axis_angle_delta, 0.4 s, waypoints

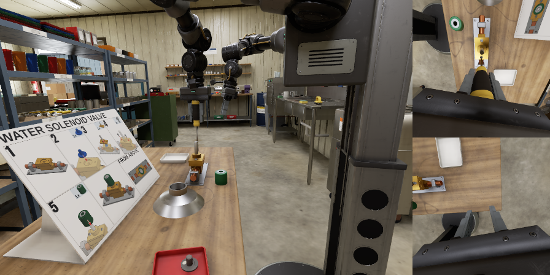R 404 -296 203, 23 9 -97, 37 -93 0, 38. L 441 -21 212, 1 -1 -100, 100 2 1, 30. Camera 138 759 336, 31 -92 -23, -95 -32 -3

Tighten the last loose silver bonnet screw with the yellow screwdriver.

right position: 0.0 0.0 0.0
left position: 0.1 0.1 -0.1; rotation: 0.00 0.00 1.00 54.7; gripper: 0.0
